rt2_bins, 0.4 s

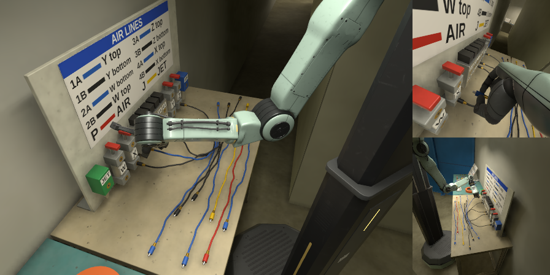R 354 458 132, 24 22 -94, 68 -73 0, 0, tips 23 42 128, 25 67 130, 8 55 75, -14 52 67. Base. Camera -316 602 762, 66 -36 -66, -48 -88 0

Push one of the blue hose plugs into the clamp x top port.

0 135 134 128 125 132 121 254 128 128 128 128 128 128 128 128 128 128 128 128 128 128 128
